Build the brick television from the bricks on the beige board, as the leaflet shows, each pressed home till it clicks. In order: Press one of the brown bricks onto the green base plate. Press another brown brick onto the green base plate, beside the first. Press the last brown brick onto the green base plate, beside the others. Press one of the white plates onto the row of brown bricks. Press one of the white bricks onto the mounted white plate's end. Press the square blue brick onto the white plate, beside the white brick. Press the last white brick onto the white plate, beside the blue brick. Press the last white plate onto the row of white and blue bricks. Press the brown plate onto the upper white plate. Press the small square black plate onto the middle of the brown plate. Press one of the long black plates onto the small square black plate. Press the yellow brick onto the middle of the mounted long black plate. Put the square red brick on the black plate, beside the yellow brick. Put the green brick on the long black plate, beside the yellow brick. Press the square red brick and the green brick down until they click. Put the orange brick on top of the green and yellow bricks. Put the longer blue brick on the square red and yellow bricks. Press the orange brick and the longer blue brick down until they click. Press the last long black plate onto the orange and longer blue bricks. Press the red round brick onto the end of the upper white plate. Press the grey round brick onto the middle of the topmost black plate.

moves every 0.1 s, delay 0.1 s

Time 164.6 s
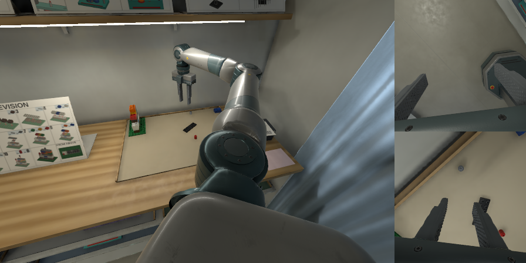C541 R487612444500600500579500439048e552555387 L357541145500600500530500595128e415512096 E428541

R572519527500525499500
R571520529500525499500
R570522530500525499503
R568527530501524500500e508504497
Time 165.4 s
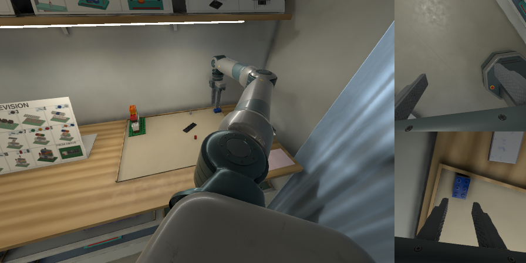C541 R532630463499600499535499406046e559558383 L357541145500600500530500595128e414513095 E428541

R506507503502502499500
hold
hold
hold
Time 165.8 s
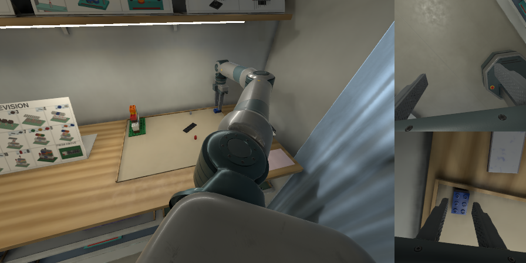C541 R535634464500600500532500405046e559559383 L357541145500600500530500595128e414513095 E428541

R500499499
hold
R500505499
R499516498
R499522498
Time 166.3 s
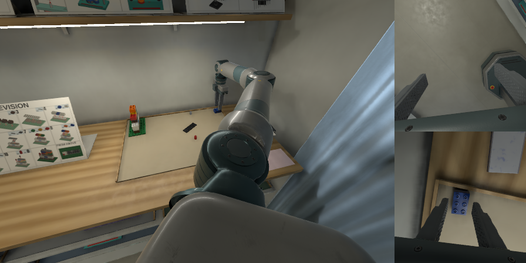C541 R535635465500600500532500405046e559559383 L357541145500600500530500595128e414513096 E428541

R499519498
R500510499
R500504499
R501501499500500501460
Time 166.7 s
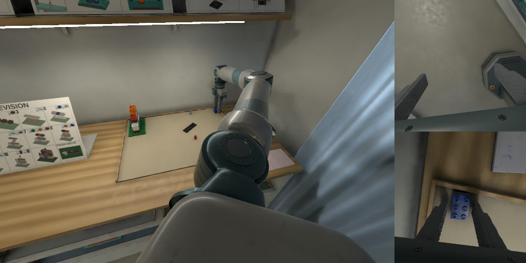C541 R534641464500600500532500405046e558560384 L357541145500600500530500595128e414513095 E428541

R500501499500500501460
R501501499500500500469
hold
hold
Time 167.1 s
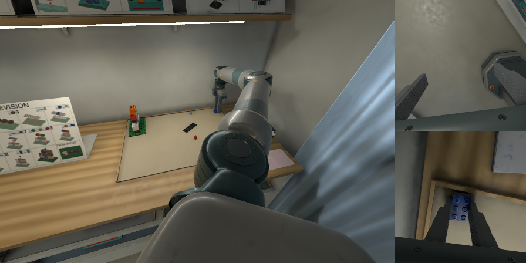C541 R534642465500600500532500405031e558560384 L357541145500600500530500595128e414513096 E428541

hold
hold
R499490498500501500500
R494478496500503500500
R479464491500508501500
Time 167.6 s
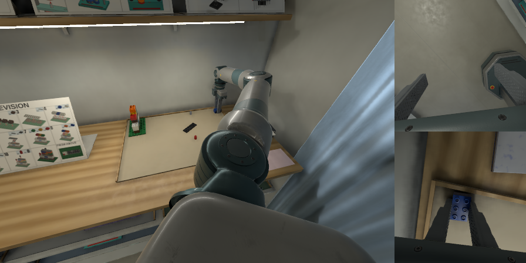C541 R534641464500600500532500405031e558559384 L357541145500600500530500595128e414513096 E428541

R464456483500513500500e504496499
R449456477500518500500e500498500
R442461474499521500500e493497504
R438467473499523500500e487496506
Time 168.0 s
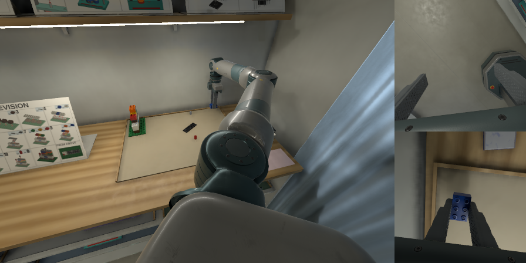C541 R521626459500600501516501401031e560558383 L357541145500600500530500595128e414513096 E428541

R437471473499524500500e482495508
R435474472499524500500e478496509
R434476472499524501500
R433478472500524501500
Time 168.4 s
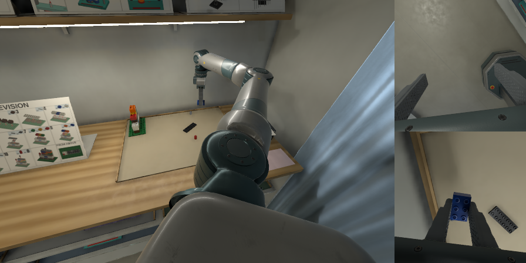C541 R502618451501600500491501400031e555557385 L357541145500600500530500595128e414513096 E428541

R432480473500525501500
R432482473500525500500
R432483474499525500500
R432484475500525500500
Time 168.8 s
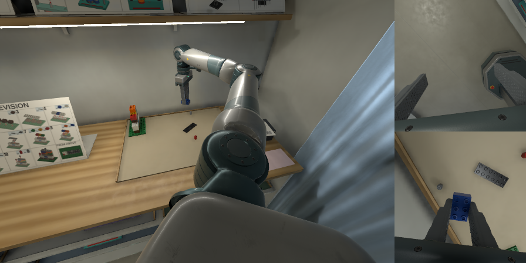C541 R475610441500600500459500409031e540554390 L357541145500600500530500595128e414513096 E428541

R431485475500526501500
R430487475500526501500
R430489476500525501500e444488506
R430491477500525500500
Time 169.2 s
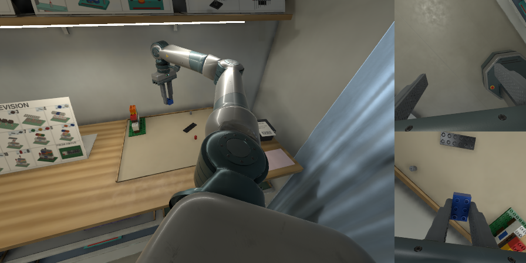C541 R451606432500600500433500426031e523551393 L357541145500600500530500595128e415513095 E428541

R430492478500525500500
R430495477500526500500
R431499478501525501500
R439503480501522501500
